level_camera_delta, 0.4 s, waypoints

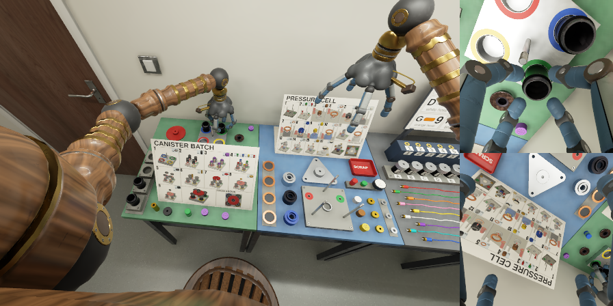R 424 485 538, 0 100 0, -95 0 31, 195, tips 0 -110 179, 109 0 179, 0 109 179, -109 0 179. L -47 791 733, 0 100 0, -94 0 34, 52, tips 0 36 178, 36 0 179, 0 -35 179, -36 0 178. Base. Camera 1720, 0 82 57, 100 0 0

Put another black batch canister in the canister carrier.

R500500500t500500500i500500500m500500500r500500500 L461390447500500500501t500501500i500500500m500499500r500500501 B500500500
